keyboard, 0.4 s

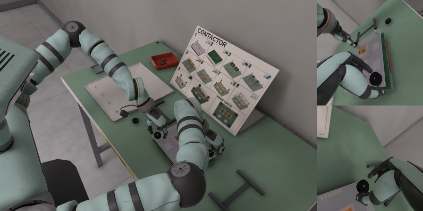R 184 721 501, 1 100 0, 91 -1 -40, 26, tips 13 12 105, 13 66 105, 5 36 62. L -3 729 584, 0 100 0, -89 0 45, 26, tips 14 -12 105, 12 -66 106, 6 -36 59. Base. Camera 1647, 0 70 71, 100 0 0

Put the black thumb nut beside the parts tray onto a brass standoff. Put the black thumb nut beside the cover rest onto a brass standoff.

R> r6 q1 x1 L> r3 x1 thumb -1 -2 0 middle 0 -1 1
